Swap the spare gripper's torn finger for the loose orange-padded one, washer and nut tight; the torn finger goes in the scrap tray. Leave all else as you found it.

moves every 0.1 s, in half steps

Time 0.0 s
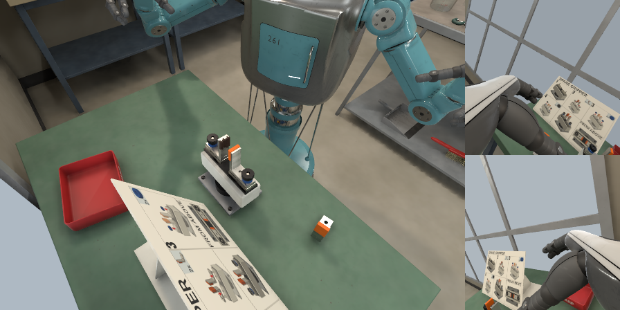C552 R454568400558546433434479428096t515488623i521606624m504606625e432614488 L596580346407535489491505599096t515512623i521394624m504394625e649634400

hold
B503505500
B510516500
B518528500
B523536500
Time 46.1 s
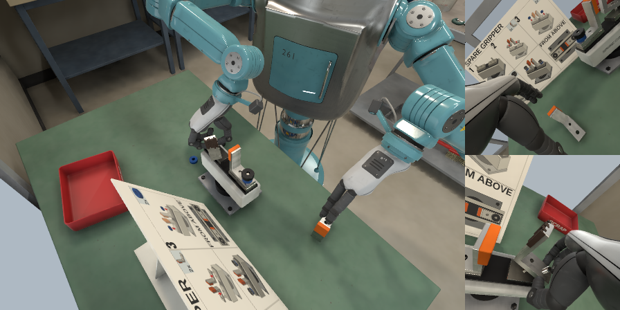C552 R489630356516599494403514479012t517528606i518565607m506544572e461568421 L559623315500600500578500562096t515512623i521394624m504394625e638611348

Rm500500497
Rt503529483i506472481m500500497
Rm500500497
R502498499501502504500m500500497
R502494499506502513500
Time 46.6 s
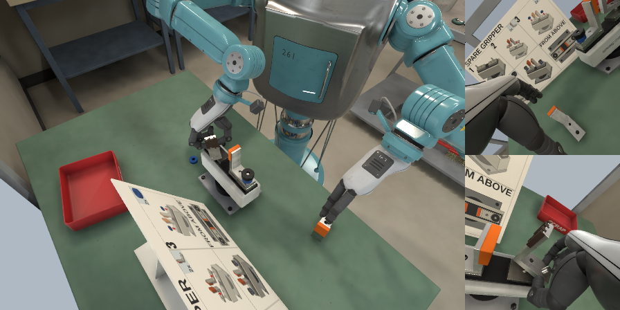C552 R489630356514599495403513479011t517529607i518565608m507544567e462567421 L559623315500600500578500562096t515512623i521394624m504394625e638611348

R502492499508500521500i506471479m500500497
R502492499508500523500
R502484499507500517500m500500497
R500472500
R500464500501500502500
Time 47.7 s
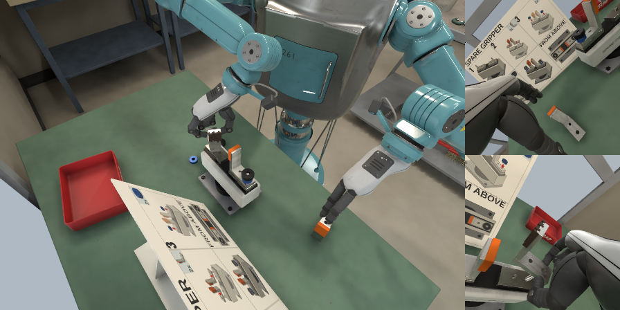C552 R489620356500600500402500480011t517529607i518565608m507545563e469561417 L559623315500600500578500562096t515512623i521394624m504394625e638611348

R479486498498494501500
R453476494498486499500
R423490492498482499500e453492542
R406514490496478499500e447506548
R399526488496478499500
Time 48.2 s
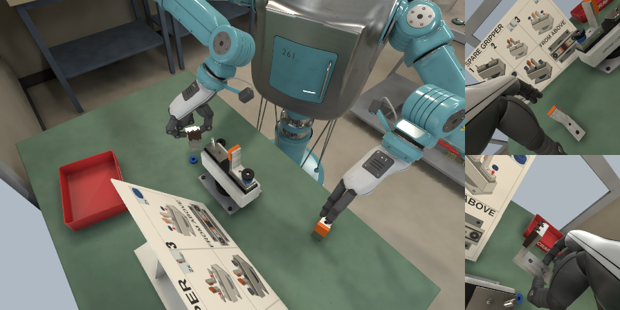C552 R474619354501600499405500467011t517529607i518565608m507545563e460560425 L559623315500600500578500562096t515512623i521394624m504394625e638610348

R399530488495480497500
R399534488498482499500
R399532488498482499500
R399532488496482499500
R397532489496480499500
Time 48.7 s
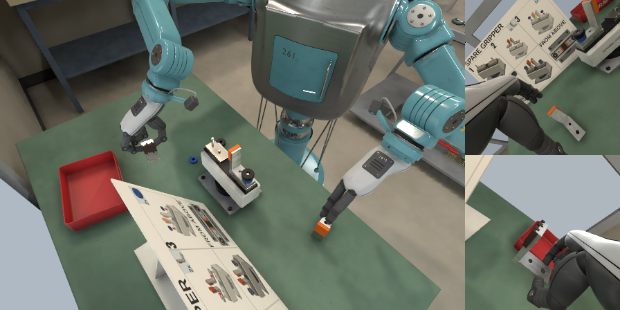C552 R447627351503600497413501451011t517529607i518565608m507545563e449568435 L559623315500600500578500562096t515512623i521394624m504394625e638610348

R397532489496480499500
R399532488496482499500
R401532488496482499500
R401532488496482499500
R412532489496482499500
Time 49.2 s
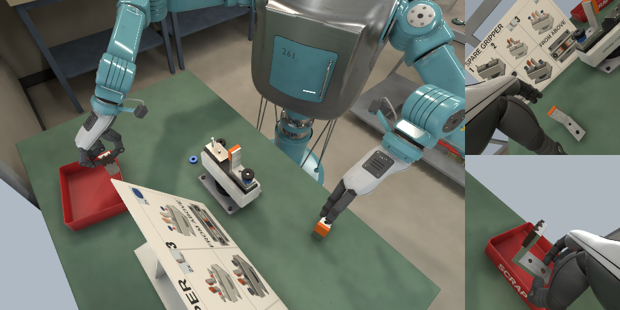C552 R420636348505600495423501436011t517529607i518565608m507545563e446577438 L559623315500600500578500562096t515512623i521394624m504394625e638610348

R431532490496484499500
R455538494496490499500
R474544495
R487548497
R497550497
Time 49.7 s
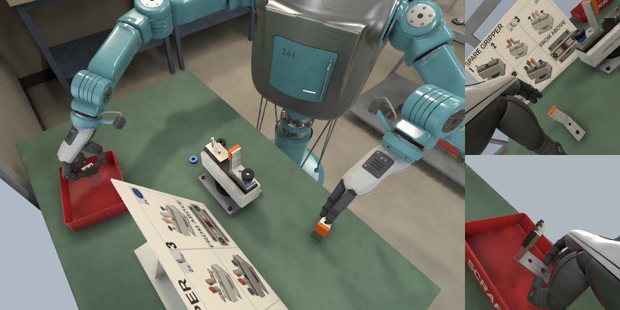C552 R409647346506600494428500430011t517529607i518565608m507545563e448586434 L559623315500600500578500562096t515512623i521394624m504394625e638610348

R499548498
R500540500
R502522499
hold
R500500500
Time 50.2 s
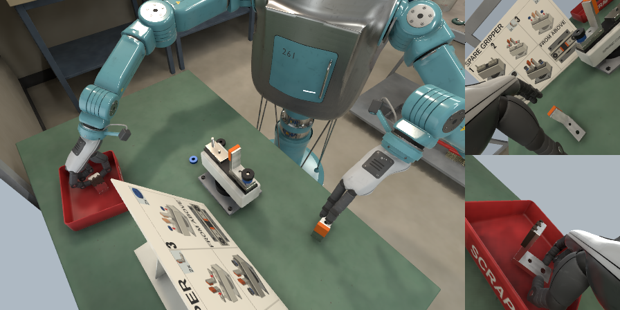C552 R409655346506600493428500431011t517529607i518565608m507545563e450591432 L559623315500600500578500562096t515512623i521394624m504394625e638610348

hold
hold
Li499500500m500507500
Li497500500m500533494
Li495500500m501555473
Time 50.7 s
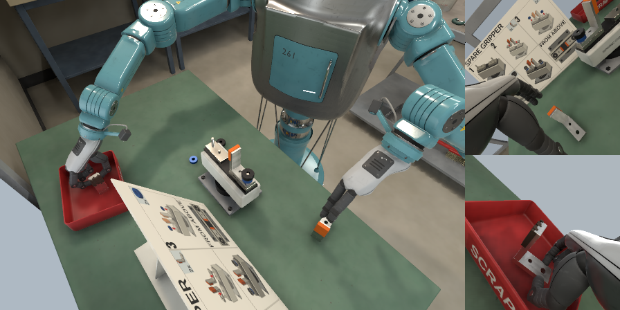C552 R409655346506600493428500431011t517529607i518565608m507545563e450591432 L559623315500600500578500562096t515512623i520394624m504407625e638610348

Li495500500m502549457
Lm502526462
Lm501508479
Lm500503492
Lm500500494
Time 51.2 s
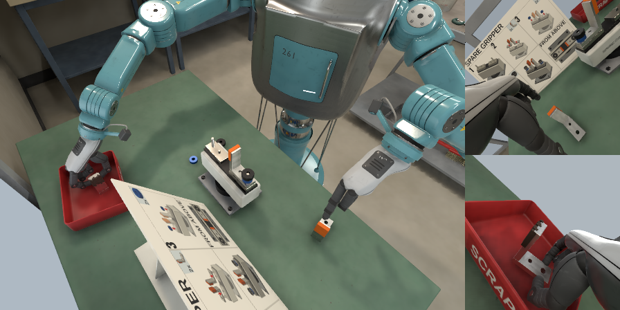C552 R409655346506600493428500431011t517529607i518565608m507545563e450591432 L559623315500600500578500562071t515512623i515395624m506457578e638610348

hold
hold
hold
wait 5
Rt503528483i506472481 L500500500500502500500i500502501
Rt501514493i502485493 L498504499500510500500t500494502i500512502
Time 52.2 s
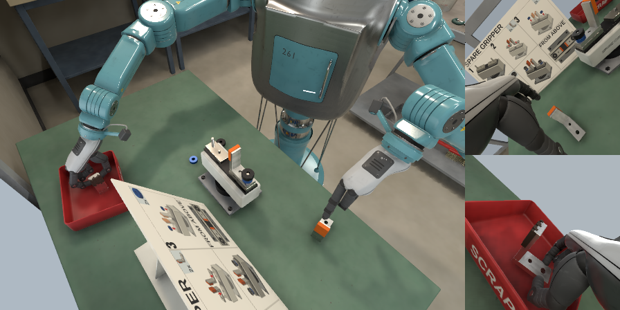C552 R409655346506600493428500431011t517529608i518565609m507545563e450591432 L559623315500600500579500561071t515512623i515396624m506456574e638610348

Rt500499500i500499500 L498510499500522500500t500489501i500517499
Ri500501500 L496516499501532502500t500489501i500513497
Rt500498500i500502500 L495520497500536500500t500490499i500510489
Rt500498500i500503500 L496522499500536500500t500491495i501511484
R500496500t500497499i500503499 L496520499500538500500t500489489i501510487
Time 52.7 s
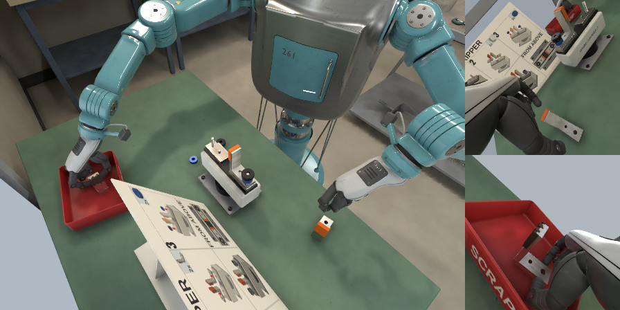C552 R409655346506600493428500431015t517526608i517568609m507545563e450591432 L558628315500600500594500535040t516494622i516422611m506456574e638612349

R500468500t499493500i499506499m500499505 L498516499500538500500t500488483i500503493
R502438501t499495499m500499506 L498512501500538500500t500490487i500503499
R510414506m500500506 L498510501500538500500t500495498i501505499
R518404512501498502500i500500499m500500506 L500510500500536500500t500490502i502515496m500500498
R534414520494494508500m500500505 L500510500500534500500t500498498i500501500m500501500
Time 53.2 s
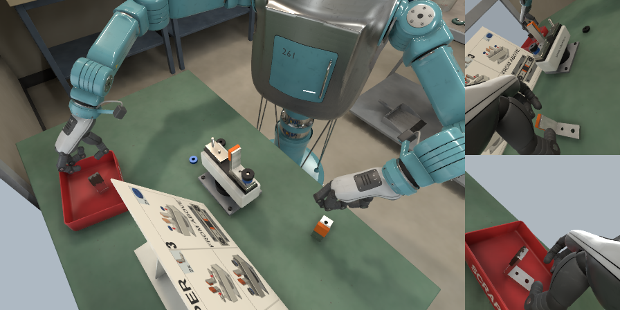C552 R412636348504600492429498430023t516521606i517573607m507544571e446581437 L558631315500600500600500500019t516479611i518433606m506456573e635612348

R550430530488490516500 L500510500500534500500t500501496
R562436539484486519500m500500502 L498510501500534500500
R572434543484486519500e475462584 L500512500500534500500t501500499i500499500m500500501
R577432545484486519500e483466573 L500512500500536500500i500499500
R577432545484484519500 L500512500500538500500
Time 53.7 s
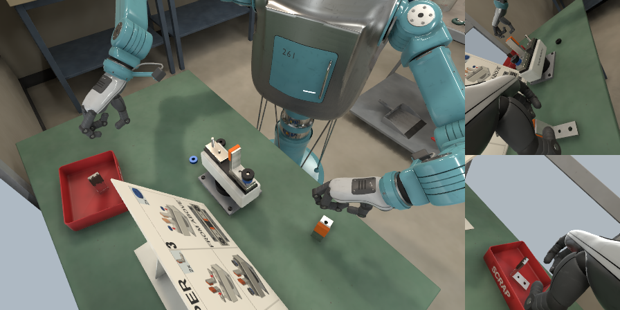C552 R429618358488597477440475424023t516521606i517572607m506544574e438571458 L557634315500600500595500468023t517480607i517427607m506457574e630612346

R574434544484484519500 L500512500500538500500
R571436541484486517500 L500514500500538500500
R559446534487488514500 L500514500500536500500
R544460525492492510500 L499514498498534499500
R527478515496496507500 L498512501499530498500
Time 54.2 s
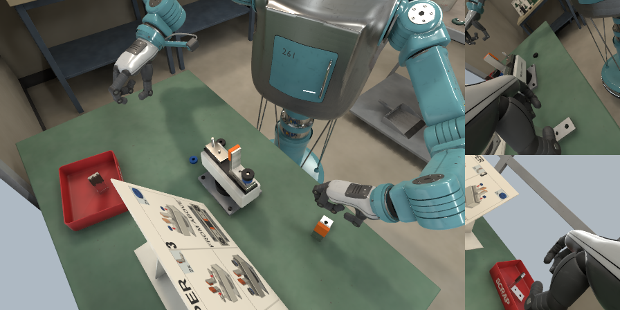C552 R444603367478591464453458423023t516521606i517572607m506544574e437568470 L557638315500600500579500438023t517480607i517427607m506457574e622610344

L500508500500522500500
L500504500500512500500
hold
hold
L500526500500498500500
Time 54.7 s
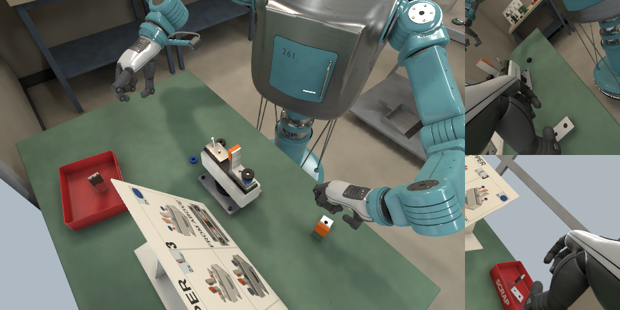C552 R444603367478590464453457423023t516521606i517572607m506544574e437568471 L557639315500600500573500432023t517480607i517427607m506457574e619610344

L500552500500496500500
R500500500 L501564502500494500500
L501562502500492500500
L502556501500492500500
L502548501
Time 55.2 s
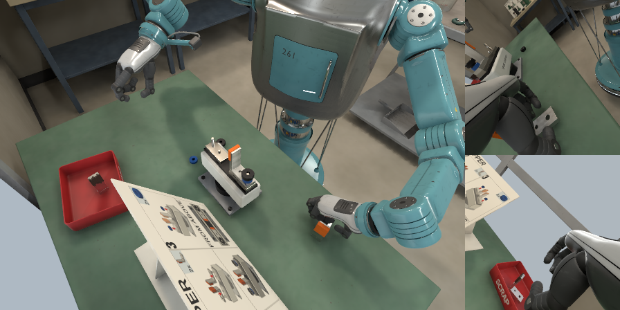C552 R445603367478591464453458423023t516521606i517572607m506544574e437568471 L558655315500600501577500437023t517480607i517427607m506457574e621616347

L502528501
hold
L500500500
L500500500500498500500
hold
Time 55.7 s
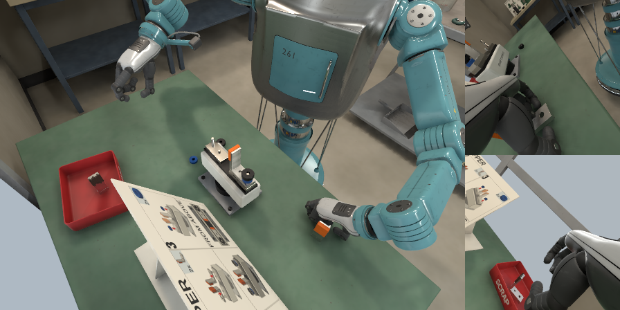C552 R444603367478591464453457423023t516521606i517572607m506544574e437568471 L558657315500600500578500437023t517480607i517427607m506457574e622618348

hold
Lt500497500i500503500
Lt500495500i500505500
L498500499
Lt500497500i500505500
Lt500498500i500505500
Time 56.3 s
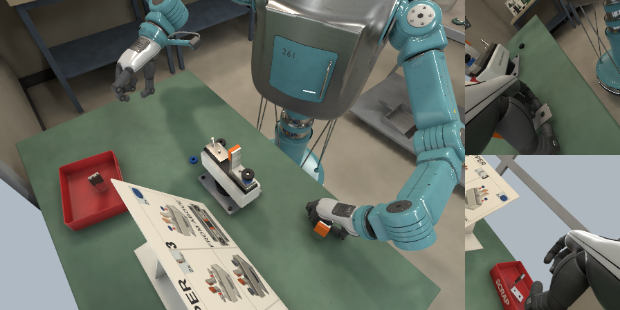C552 R444603367478591464453458423023t516521606i517572607m506544574e437568471 L557657315500600500578500437015t517475607i517432608m506457574e621618348

Li501505500
Lt501498500i501505500
Lt500499500i500501500
Lt501490496i502510495m500500498
Lt502479490i504519488m500500497
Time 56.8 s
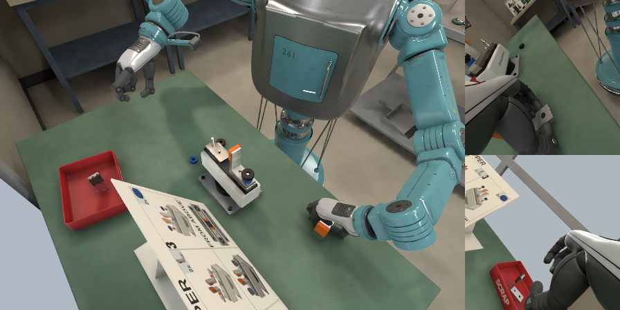C552 R444603367478591464453458423023t516521606i517572607m506544574e437568471 L557657315500600500578500437011t517473607i518436608m506457574e621618348

Lt504472484i506526481m500500497
Lm500500497
L500498500t503470483i506528481m500500497
L500484500m500500497
L502470499t502471482i506528480m500500497
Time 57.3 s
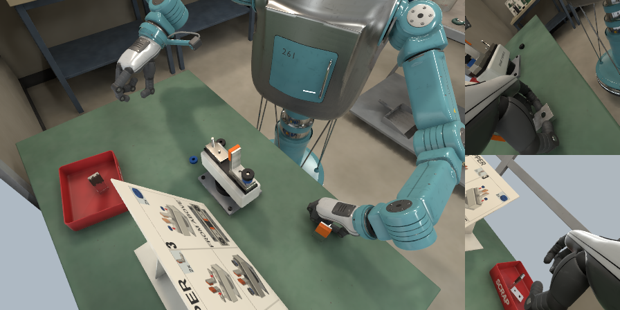C552 R444603367478591464453458423023t516521606i517572607m506544574e437568471 L557656315500600500578500437010t519472607i518436609m506457569e621617347

L500464500
L500468500t502471481i506528479m500500497
L500480500
Lm501500497
L500498500
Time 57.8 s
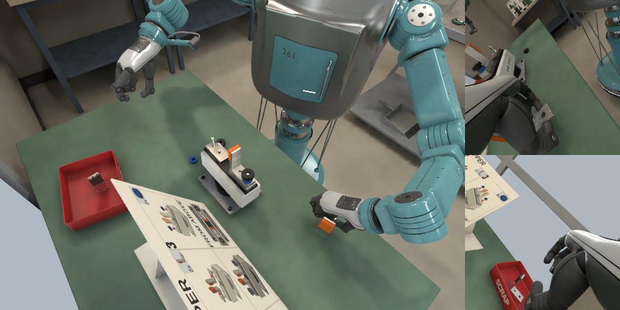C552 R444603367478591464453458423023t516521606i517572607m506544574e437568471 L557650315500600500578500437010t519471608i518436609m506457565e621615346

Lm500499498
L500494500
L498470501500490500500
L495444505498478501500
L490426515498470501500e525480493
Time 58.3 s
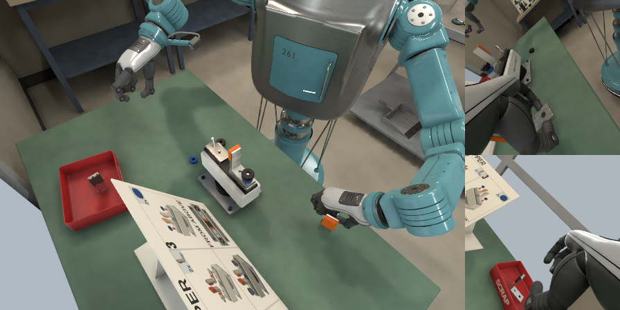C552 R444603367478591464453458423023t516521606i517572607m506544574e437568471 L557643316500600500582500443010t519471608i518435609m506456563e623614346

L482422524500466500500
L470428535500464500500
L463438547500464500500
L454448558500464500500
L446456567500464500500
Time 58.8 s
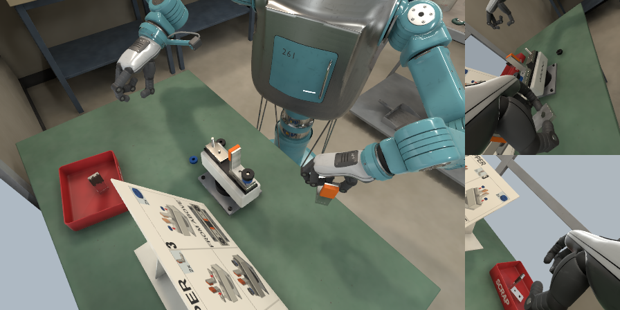C552 R445603367478591464453458423023t516521606i517572607m506544574e437568471 L549626326501600499596499473010t519471608i518435609m506456563e626611345

L438464571500464500500
L434466570500462500500
L429466565500462500500
L422466557500464500500
L418468547500464500500
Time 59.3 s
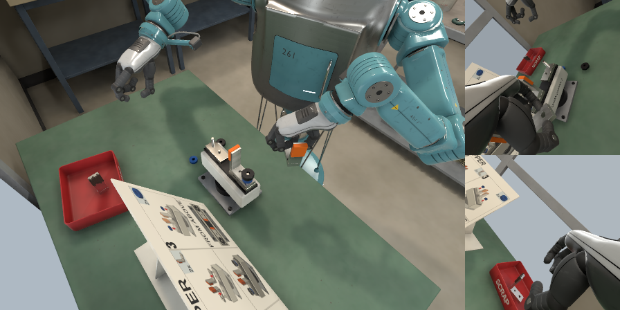C552 R445603367478591464453458423023t516521606i517572607m506544574e437568471 L530616344502600499600498507010t519471608i518436609m506456563e612608343

L414468540501462502500
L409466533501462502500
L408468527500464500500
L408472521498464501500e409448517
L413476515498464501500e427430514
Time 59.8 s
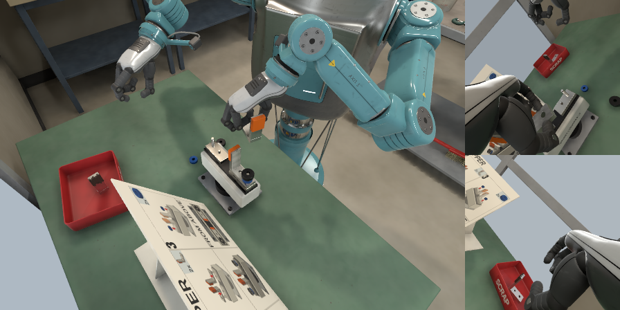C552 R444603367478591464453458423023t516521606i517572607m506544574e437568471 L506608352502600499592498540010t519471608i518436609m506456563e586599346

L423486513498466501500e440428516
L432502510498470501500e449444520
L450536507498482501500e469484515
L468566503e489520507
L485568500t500472481i506529478m500499500
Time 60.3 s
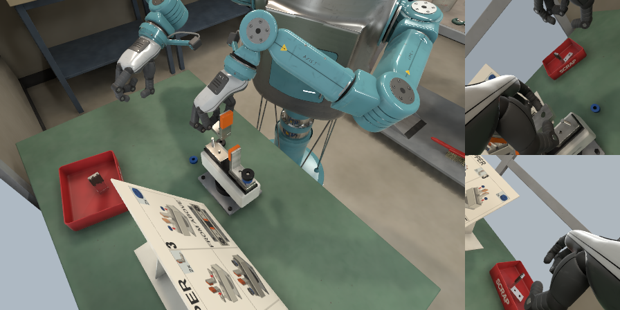C552 R444603367478591464453458423023t516521606i517572607m506544574e437568471 L490614355503600499581498558010t519471608i518436609m506456563e575590350

L496550499
L502526501
L502510499
hold
L500500500
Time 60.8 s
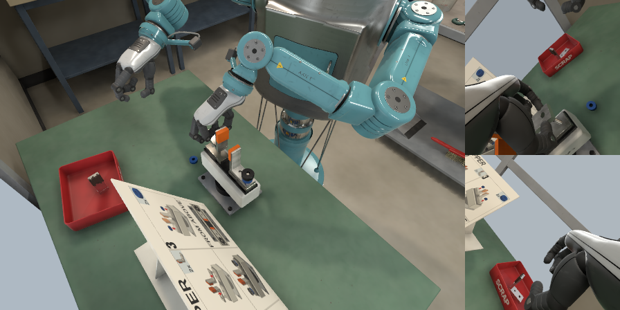C552 R444603367478591464453457423023t516521606i517572607m506544574e437568471 L490620354503600499581499558011t516471607i519435609m506455563e576594350

hold
L501500502496494499500
L499504504491486498500
L499504504489484497500
L499506504489486497500
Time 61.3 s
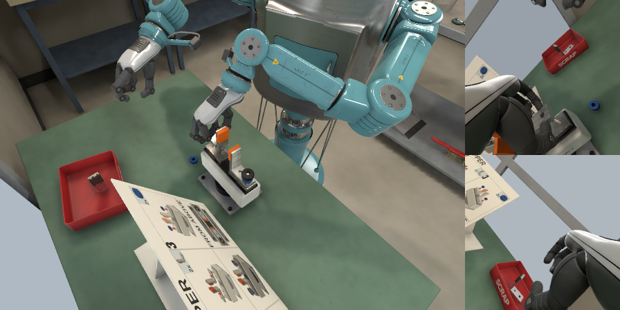C552 R444603367478591464453458423023t516521606i517572607m506544574e437568471 L490621355504600494577501564010t516470607i519435609m506455563e574593351

L501510502493492498500
L501514502
L501520502
L500524500
L500524500
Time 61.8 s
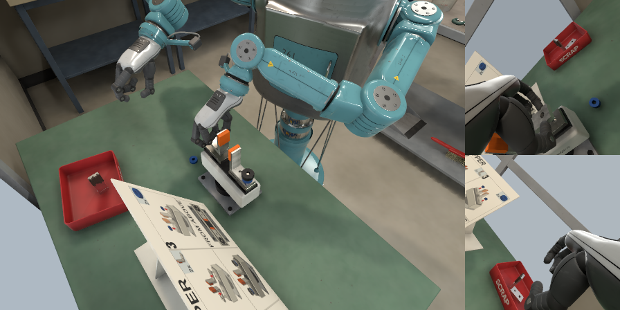C552 R444603367478591464453458423023t516521606i517572607m506544574e437568471 L490626355506599491574502567010t515470607i519435609m506455563e573595352

L500520500498498501500t505473483i506529477
L500520500
L500518500500500500500
hold
L502504501
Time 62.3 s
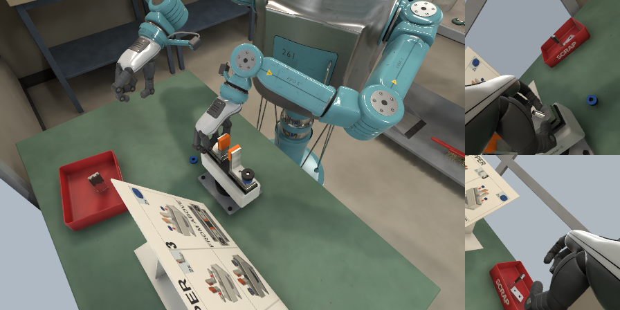C552 R444603367478591464453458423023t516521606i517572607m506544574e437568471 L490630355505599491574502567010t516471607i518435609m506455563e573598352

hold
hold
Lt502485492i503517490
Lt500499500i500501500
Lt500501500i500499500
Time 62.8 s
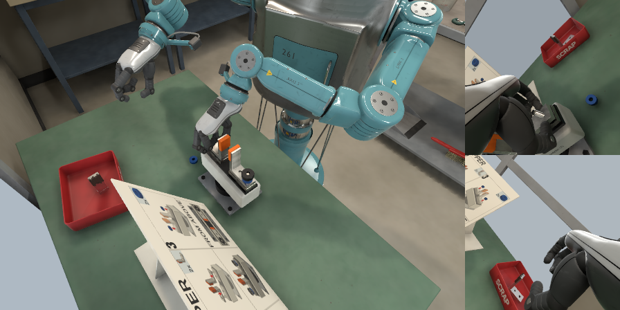C552 R444603367478591464453458423023t516521606i517572607m506544574e437568471 L490630355505599491574502567011t516471607i517434609m506455563e573598352

L501500502t500502500i500498500
Lt500502500i500498500
Lt500503500i500498500
Lt500508501i499493499m500501504
Lt500507500m500501506
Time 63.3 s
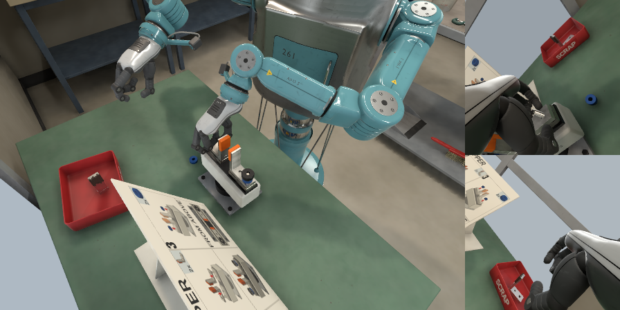C552 R444603367478591464453458423023t516521606i517572607m506544574e437568471 L490630355505599491574502567021t516478608i517428609m506456565e573598352

Lt501504499i500496499m500500506
Li500499499m500499505
Lm500499504
Lm500500504
Lm500500504
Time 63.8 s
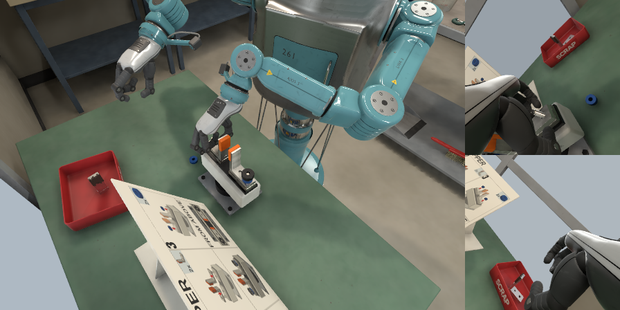C552 R444603367478591464453458423023t516521606i517572607m506544574e437568471 L490630355505599491574502567024t517480607i516426608m506455573e573598352

Lm500501504
L500484500m500501504
L502454499m500501501
L506426492m500500499
L512408484m500500498e504446491
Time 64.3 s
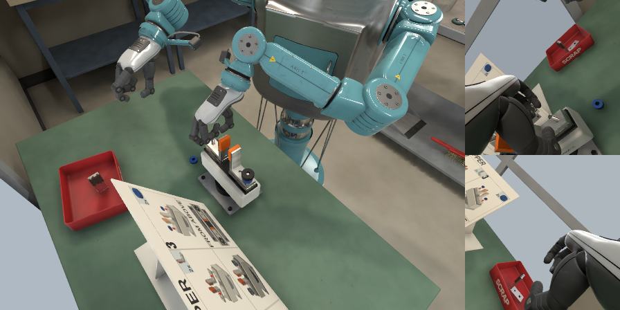C552 R444603367478591464453457423023t516521606i517572607m506544574e437568471 L491619354505599491574502567024t517480607i516426608m506456575e573593351

L526408468497500503500e522448482
L542424449492502510500
L556450433487504514500
L564478422486506516500
L567498419488506516500
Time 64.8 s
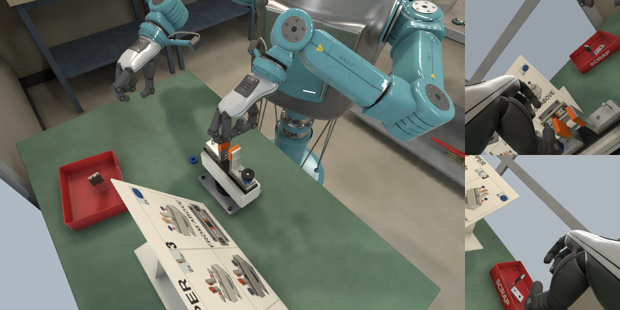C552 R444603367478591464453458423023t516521606i517572607m506544574e437568471 L503605338494598482575517564024t517480607i516426608m506456575e588588344

L569506419487504514500
L569508417487504514500e607522481
L569510417488504516500e609522491
L567512419488504516500e603524499
L564510424487504514500e593518506
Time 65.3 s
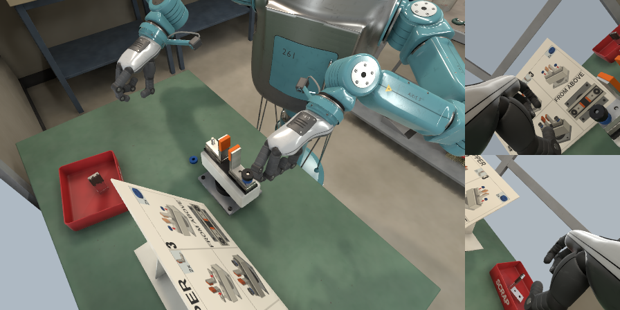C552 R445603367478591464453458423023t516521606i517572607m506544574e437568471 L521607316479593471574534558024t517480607i516426608m506456575e616594340

L555508435489504511500e577516510
L542504449492502508500
R510512499503502497500 L525504470495502505500
R524534496507508494500 L509502487
R542556493511512489500
